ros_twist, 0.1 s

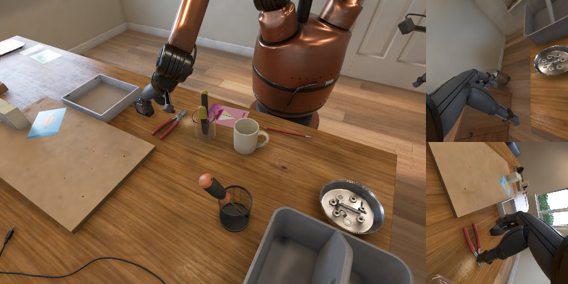R 289 -636 909, -25 17 -95, -49 -87 -3, 74, tips 12 -4 104, 18 83 105, 3 83 106, -10 83 102. L 594 -27 1032, 0 0 -100, -100 0 0, 81, tips 13 10 103, 18 -89 104, 3 -89 105, -11 -90 102. Camera 881 -596 1359, -67 14 -73, 25 97 -5

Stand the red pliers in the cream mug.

right_twist: {linear: {x: -0.115, y: -0.039, z: -0.136}, angular: {x: -0.18, y: -0.16, z: -0.68}}
right_gripper: {position: 0.076}
right_thumb: {thumb_x: 0.000, thumb_y: 0.000, thumb_z: 0.000}
right_index: {index_x: 0.000, index_y: 0.000, index_z: 0.000}
right_middle: {middle_x: 0.000, middle_y: 0.000, middle_z: 0.000}
right_ring: {ring_x: -0.001, ring_y: 0.010, ring_z: 0.000}
left_twist: {linear: {x: 0.000, y: 0.000, z: 0.000}, angular: {x: 0.00, y: 0.00, z: 0.00}}
left_gripper: {position: 0.081}
left_thumb: {thumb_x: 0.000, thumb_y: 0.000, thumb_z: 0.000}
left_index: {index_x: 0.000, index_y: 0.000, index_z: 0.000}
left_middle: {middle_x: 0.000, middle_y: 0.000, middle_z: 0.000}
left_ring: {ring_x: 0.000, ring_y: 0.000, ring_z: 0.000}
